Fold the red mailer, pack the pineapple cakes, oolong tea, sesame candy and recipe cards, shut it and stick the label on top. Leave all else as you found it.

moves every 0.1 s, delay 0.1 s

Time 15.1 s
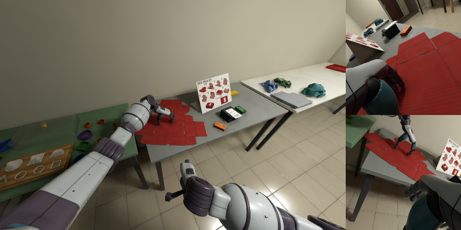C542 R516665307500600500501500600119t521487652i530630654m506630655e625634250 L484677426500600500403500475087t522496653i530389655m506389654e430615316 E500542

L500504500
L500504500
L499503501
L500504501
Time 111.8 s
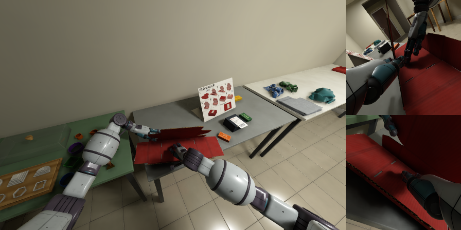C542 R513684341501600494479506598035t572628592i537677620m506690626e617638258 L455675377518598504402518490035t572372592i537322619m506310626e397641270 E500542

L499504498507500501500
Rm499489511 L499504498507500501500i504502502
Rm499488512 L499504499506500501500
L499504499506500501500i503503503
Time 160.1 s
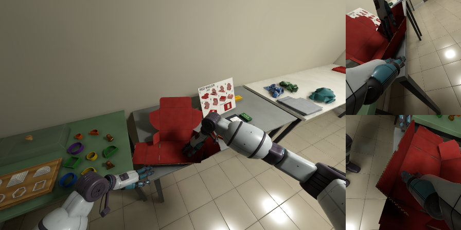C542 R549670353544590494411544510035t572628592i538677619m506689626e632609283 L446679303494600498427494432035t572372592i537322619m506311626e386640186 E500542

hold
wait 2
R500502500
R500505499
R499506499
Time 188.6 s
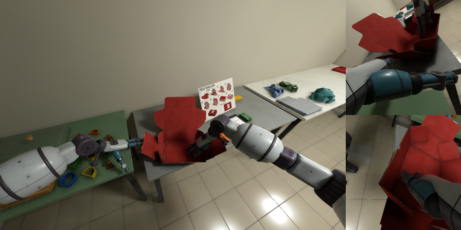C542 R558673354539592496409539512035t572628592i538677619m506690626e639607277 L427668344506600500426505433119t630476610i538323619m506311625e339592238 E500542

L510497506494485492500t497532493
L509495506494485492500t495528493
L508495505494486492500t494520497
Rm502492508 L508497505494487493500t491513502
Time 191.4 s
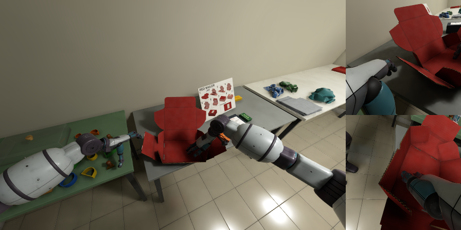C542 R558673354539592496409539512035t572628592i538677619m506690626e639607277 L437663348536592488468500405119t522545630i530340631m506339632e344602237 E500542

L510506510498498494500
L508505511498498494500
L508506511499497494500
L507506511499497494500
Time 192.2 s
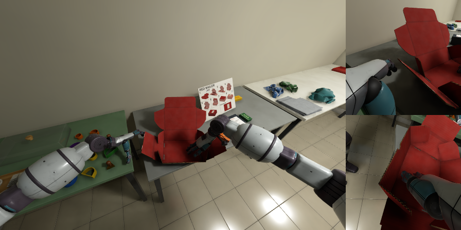C542 R557673354539592496409539512035t572628592i538677619m506690626e639607277 L445668356553584486474500403119t521545630i530340631m506339632e351612241 E500542

L510505510499497495500
L510505510499498495500
L510506510499498495500
L511506510499497495500
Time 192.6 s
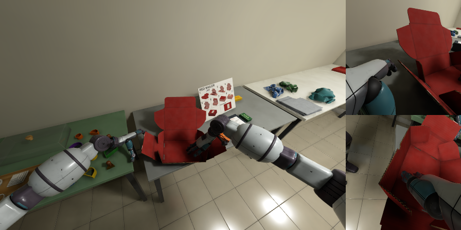C542 R557673354539592496409539511035t572628592i538677619m506689626e639607277 L449670360560579486477500403119t521545630i530340631m506339632e356617243 E500542

L511507509499498495500
L512506510499498496500
Rm502493509 L511507510499498496500
L512506510500498496500
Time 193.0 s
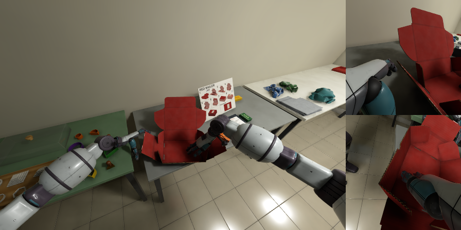C542 R557673354539592496409539511035t572628592i538677619m506689626e639607277 L454672364565574487480500402119t521545630i530340631m506339632e360622245 E500542

L512506509500498496500
Rm502488512 L513505509499498496500
Rm502487512 L512506509499497496500
Rm502493506 L508505507499498497500
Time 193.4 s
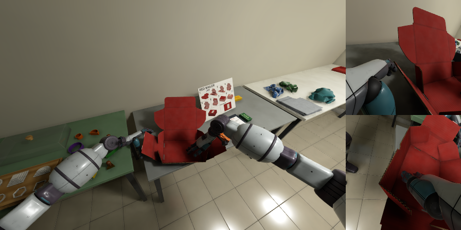C542 R557673354538592496408539512035t572628592i538677619m506689627e639607277 L459674368571570488483500401119t521545630i530340631m506339632e367628248 E500542

Rm502492507 L504503503
R504507498m502495505
hold
hold
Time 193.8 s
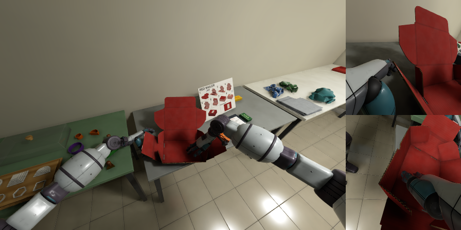C542 R558673354539592496409539511035t572628592i538677619m506690625e639607277 L461675370572568489484500401119t521545630i530340631m506339632e368628248 E500542

R502504498m502493508
R503501498
R503497499
R503495499
R502495500
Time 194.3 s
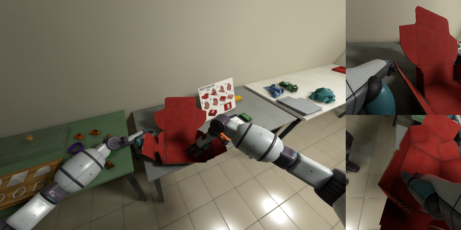C542 R558672353540591495409541511035t572628592i538677619m507688627e639606277 L461675369572568489484500401119t521545630i530340631m506339632e368628248 E500542

R500495502498500497500
R498496505498501500500 L500501500
R495498507498501502500m499503497
R494501508497502503500m498505494
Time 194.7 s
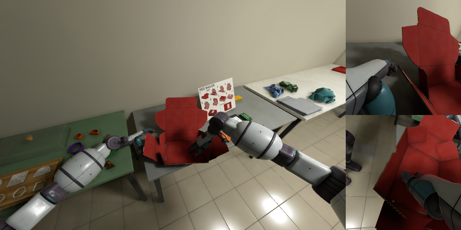C542 R558670354542591494410542510032t572628592i538677619m508683633e638606279 L461675369572568489484500401119t521545630i530340631m506339632e367628248 E500542

R492502510496502504500m498506494
R492503510497502504500
R492504509497502504500
R495505507498501503500
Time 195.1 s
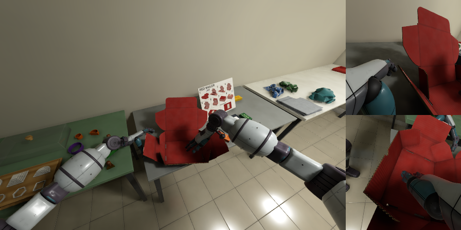C542 R555670358537592489408538511035t572628592i538677619m506690626e634607282 L461675369572568489484500401119t521545630i530340631m506339632e367628248 E500542

R496505505498501503500m500501499
R497506503
R498506502499501501500m500499500
R500506502
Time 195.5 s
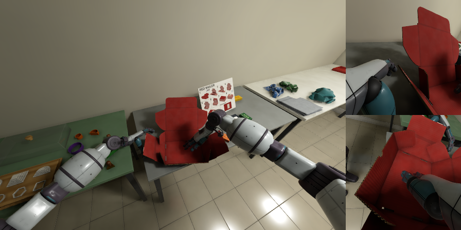C542 R553672360533593485407535511036t572628592i538677619m506691625e632609284 L461675369572568489484500401119t521545630i530340631m506339632e367628248 E500542

R500506502499500501500
R500505501500500501500
R500502500500500501500
hold
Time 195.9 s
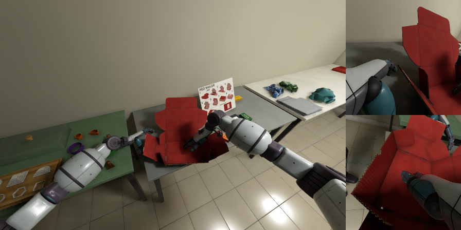C542 R553674361532593484407534511035t572628592i538677619m506689626e631610284 L461675369572568489484500401119t521545630i530340631m506339632e368628248 E500542

hold
R499501500m500501500
Rm500500501
Rm499500500
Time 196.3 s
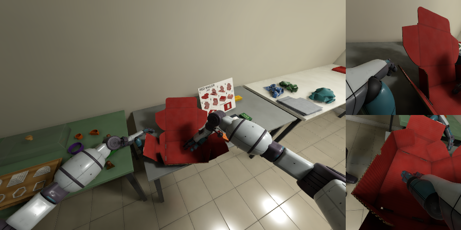C542 R552674361531594484406533511035t572628592i538677619m506690625e631610284 L461675369572568489484500401119t521545630i530340631m506339632e368628248 E500542

R500501499m500501498
Rm500501498
R500501500m500499500
Rm500499501
hold
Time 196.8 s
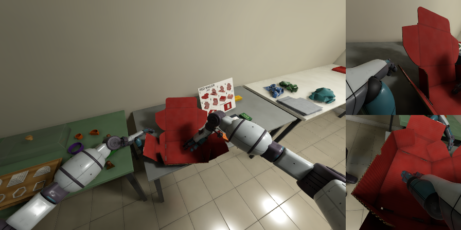C542 R552674361531594484406533511035t572628592i538677619m506690625e631610284 L461675369572568489484500401119t521545630i530340631m506339632e368628248 E500542

R500501500
R500504500m500499502
R500507500
R500508499
R500508499
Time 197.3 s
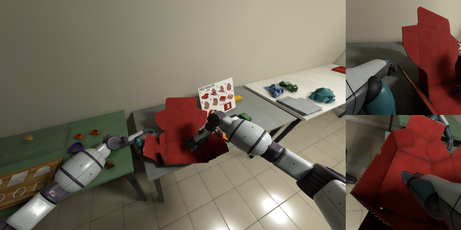C542 R552675361530594485406532512035t572628592i538677619m507690625e631610284 L461675370572568489484500401119t521545630i530340631m506339632e368628248 E500542

R500507499m499498502
hold
R500506500m499497503
R500506500
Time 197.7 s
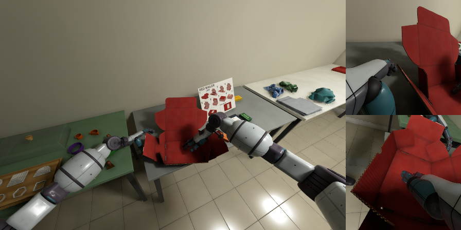C542 R552676361528595485405530512036t572628592i538677619m507691624e631611282 L461675369572568489484500401119t521545630i530340631m506339632e368629248 E500542

hold
Rm498497504
hold
hold
Le495495503
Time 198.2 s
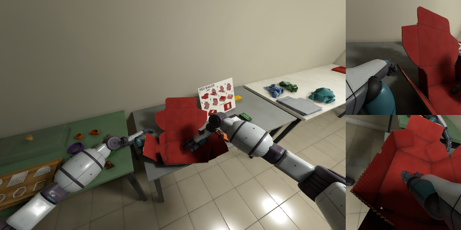C542 R552676361527595486405529512035t572628592i538677619m507690625e631611282 L461675370572568489484500401119t521545630i530340631m506339632e367629248 E500542

R500507499 L500500501e487485508
Le481477513
R500507500m498496504 Le481474515
Le482474515
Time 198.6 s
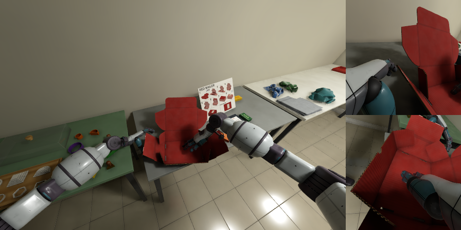C542 R552676361527595486405528512036t572628592i538677619m507690625e632611282 L461675369572568489484500401119t521545630i530340631m506339632e361621253 E500542

R500507500m497496505 Le484474515
R500508499 Le486475515
Rm497496505 Le488476515
Le489476515
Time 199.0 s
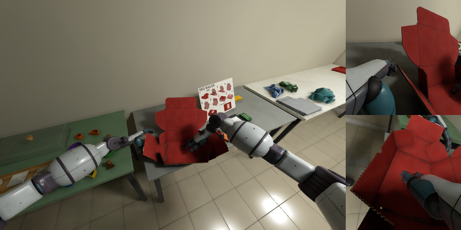C542 R552677361526596486405528512035t572628592i538677619m507690625e631611282 L461675370572568489484500401119t521545630i530340631m506339632e355611259 E500542

Le490477515
Le491478515
R500508499 Le492478515
Rm497495505 Le494479514
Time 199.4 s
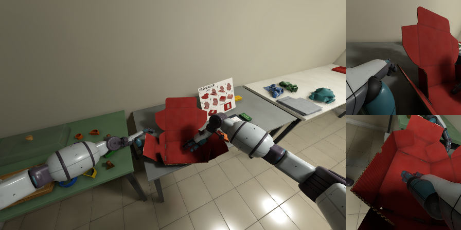C542 R552677361526596486405528512035t572628592i538677619m507690625e632611282 L461675369572568489485500401119t521545630i530340631m506339632e353603264 E500542

Le496484510
Rm496495505
R500509499
Rm496495506
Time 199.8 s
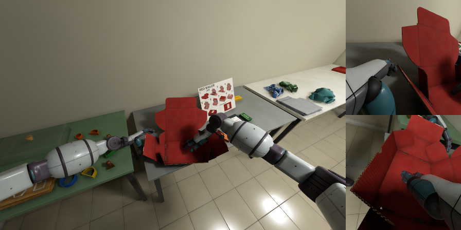C542 R552677361526596486405527512035t572628592i538677619m507690625e632611282 L461675370572568489484500401119t521545630i530340631m506339632e351597268 E500542

hold
hold
R500509499
R500510499
R500511499
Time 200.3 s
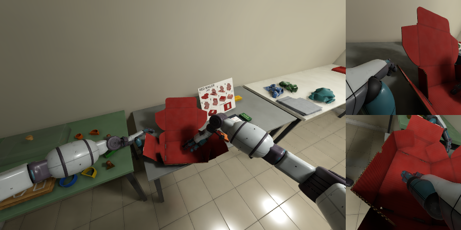C542 R552677361525596486404527512035t572628592i538677619m507690625e632611282 L461675370572568489484500401119t521545630i530340631m506339632e351597268 E500542

R500511499m496494507
R500511499
R500511499
R500511499
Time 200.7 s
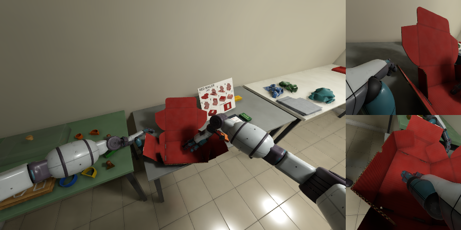C542 R552678362524596487404526512036t572628592i538677619m507690625e632612281 L461675370572568489484500401119t521545630i530340631m506339632e351598268 E500542

hold
hold
R499511499m495493507 L505502502501500499500
R499512499 L512503502
Rm495493508 L516504501
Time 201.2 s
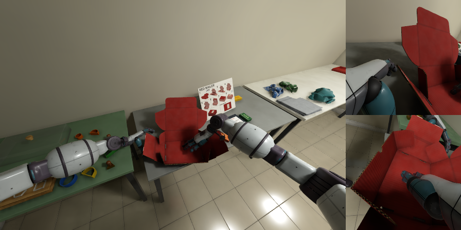C542 R552678362524596487404525512035t572628592i538677619m507690625e632612281 L462675370572568489484501401119t521545630i530340631m506339632e351598268 E500542

L516503502501499499500
R500511499 L515503502
L516504502501500499500e506503508
R499512499m495492508 L515503502
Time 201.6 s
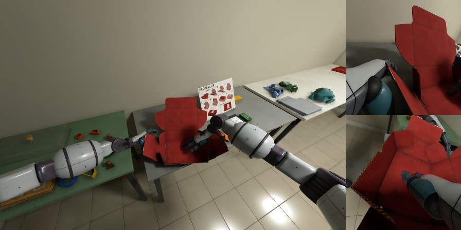C542 R552678362523596487404525512036t572628592i538677619m507691625e632612281 L468676370573567490485502401119t521545630i530340631m506339632e353600271 E500542

L515503502501500499500
Rm495493507 L514503501
Rm495492508 L514503501500500499500
L513502502500500498500
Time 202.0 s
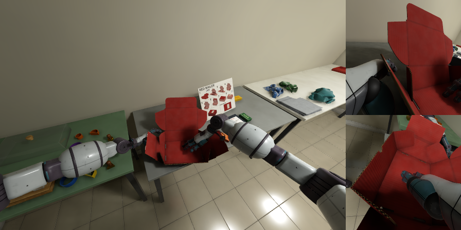C542 R552678362523597487404524512035t572628592i538677619m507690625e632612281 L475677370574567491485503401119t521545630i530340631m506339632e356602273 E500542

Rm494492508 L512503502
Rm494492509 L512503502500500498500
R500512499m494491509 L512502501
Rm494491510 L511503500500500498500
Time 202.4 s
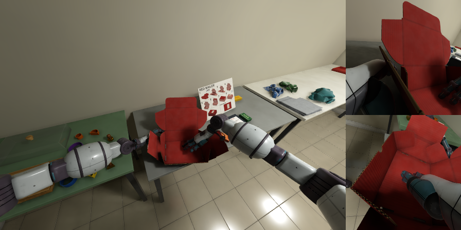C542 R552678362523597487404524512035t572628592i538677619m507690625e632612281 L480677370576565491485504401119t521545630i530340631m506339632e359606274 E500542

Rm494491509 L510503500
Rm494491510 L508502499500499499500
L506501498500499499500
L503501496501499499500i500501500
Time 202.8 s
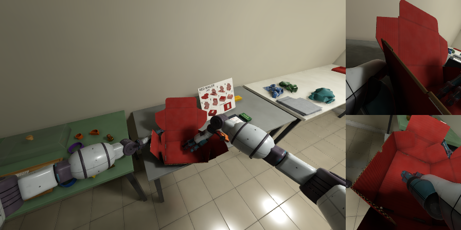C542 R552678362523597487404524512035t572628592i538677619m506690625e632612281 L485678369577563491485504401119t521545630i530340631m506339632e361609274 E500542

L502501496
L502502495501500499500
L502501494502500499500
L501501494502499499500
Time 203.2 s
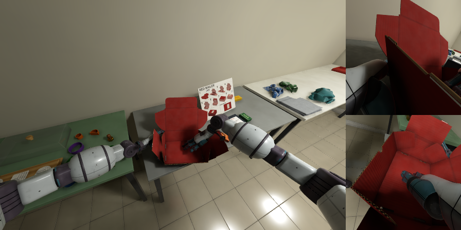C542 R552678362523597487404524512035t572628592i538677619m506690625e632612281 L486678367578562493486506401119t521545630i529340630m506339632e361611270 E500542

L502501494
L502501494501499499500i501501501
L502501494502499499500
L502502493502499500500
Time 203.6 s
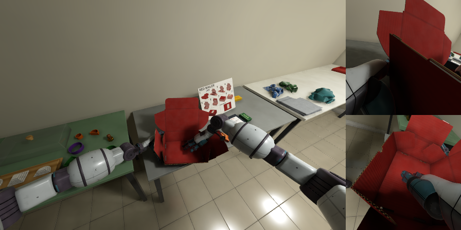C542 R552678362523597487404524512035t572628592i538677619m506690625e632612281 L486677365579561495488507401119t521545630i529340630m506339632e362614267 E500542

L503502493502499500500
L503502493502499499500i501502502
Rm495490510 L503502493502498499500
L503502493502498499500i502504503
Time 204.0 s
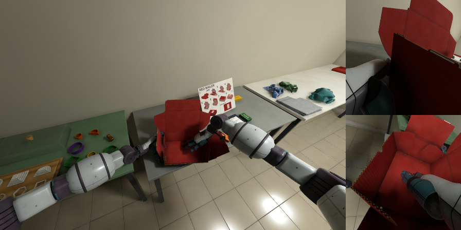C542 R552678362522597487404524512035t572628592i538677619m506690625e632612281 L487677362580560498490511401119t521545630i530338629m506339632e363620259 E500542

L503503493
hold
Rm493490510 L502502497501500500500i502505503
hold
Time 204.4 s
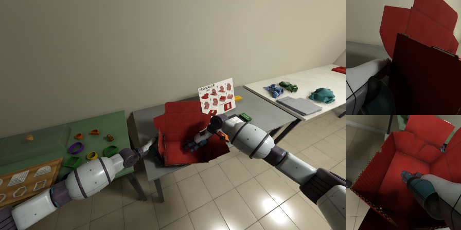C542 R552678362523597487404524512035t572628592i538677619m507690625e632612281 L487677360580559501492512401119t521545630i530339629m506339632e364623255 E500542

Li502505504
L501502500
Rm492490511 L500501502500500501500i502505504
L499501505499501502500
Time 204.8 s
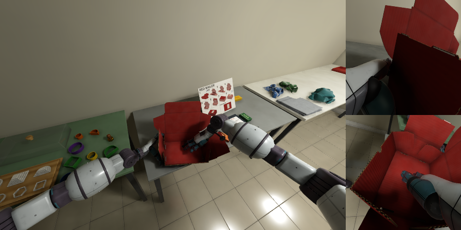C542 R552678361523597487404524511035t572628592i538677619m507690625e632612281 L487677360581559501493512401119t521545630i530340629m506339632e364623255 E500542

L498501507498501502500i501504503
L497501509498501501500
L496501509498500501500i500501501
Rm492490510 L495500509498500501500i500499500
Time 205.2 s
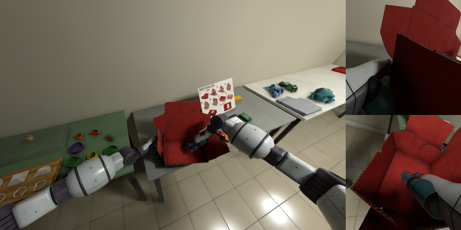C542 R552678362523597487404524511035t572628592i538677619m507690625e632612281 L486677362580560499492509401119t521545630i531344633m506339632e364621258 E500542

L495500507497500501500i500498499
L493499507497500501500i500498499
Rm492490511 L491499507498499501500i499498499
L490499505498498501500i499498499
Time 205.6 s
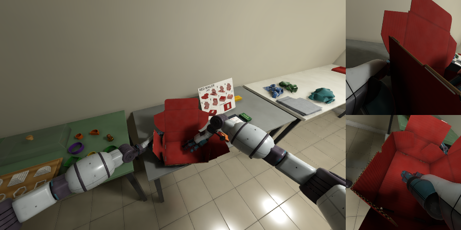C542 R552678362523597487404524511035t572628592i538677619m507690625e632612281 L484677365579561497492506400119t521545630i531343632m506339632e362619261 E500542

L489499504498497501500i499498499
Rm491488512 L488499504498497501500i500499499
Rm491486513 L487500503498497501500
L487499502498497501500i500500499
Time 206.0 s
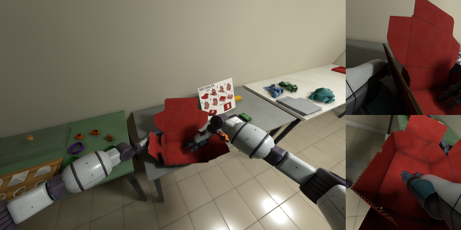C542 R552678362522597488404524511035t572628592i538677619m507690626e632612281 L480676366579562499496503400119t521545630i530340631m506339632e361618259 E500542

Rm492488511 L491501501
Rm492491509
Rm492491508
hold
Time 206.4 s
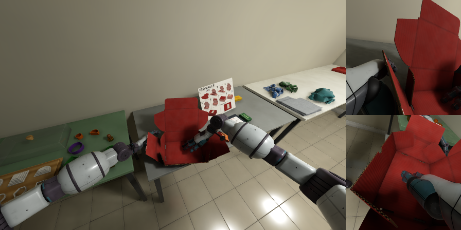C542 R552678362522597488404524511035t572628592i538677619m506689626e632612281 L476675366578563500499501400119t521545630i530340630m506339632e360618257 E500542

L500501502
hold
Rm492489511 L500502502
L500502503
R501513500m492488512
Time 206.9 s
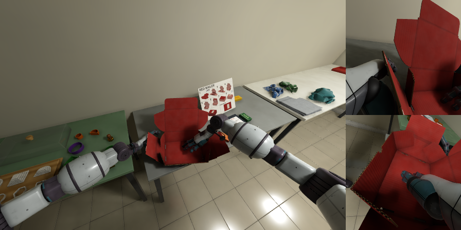C542 R552678362523597487404524511035t572628592i538677619m506690625e632612281 L476675366578563500499502400119t521545630i530340630m506339632e360618257 E500542

L500502502
hold
hold
R501508499m492488512 L497500498499498500500
